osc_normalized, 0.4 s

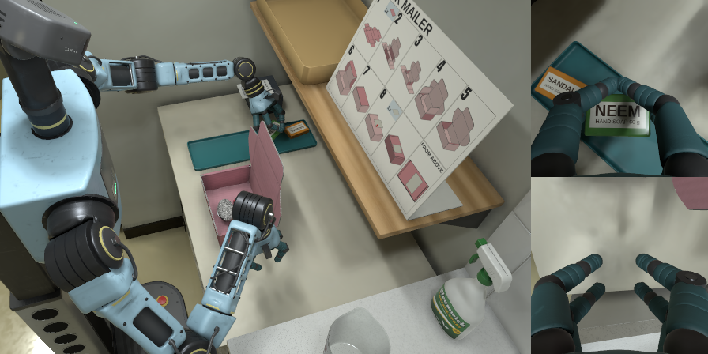R 420 -157 937, 18 1 -98, 98 7 18, 34, tips 18 -25 131, 19 25 131, -19 25 131, -19 -25 131. L 614 298 881, 38 -48 -79, -79 -62 0, 0, tips 19 3 130, 19 -7 131, -19 -44 131, -19 41 131. Base. Camera 201 -649 1906, 24 58 -78, 95 -32 6

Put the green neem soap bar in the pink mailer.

[0.000, 0.000, 0.000, 0.000, 0.000, 0.000, 0.38, 0.000, 0.000, 0.000, 0.000, 0.000, 0.000, 0.000, 0.000, 0.000, 0.000, 0.000, 0.000, -0.187, 0.031, 0.304, 0.000, -0.011, 0.133, 1.00, 0.000, 0.000, 0.000, 0.000, 0.000, 0.000, 0.000, 0.000, 0.000, 0.000, 0.000, 0.000, 0.000, 0.000, 0.000]
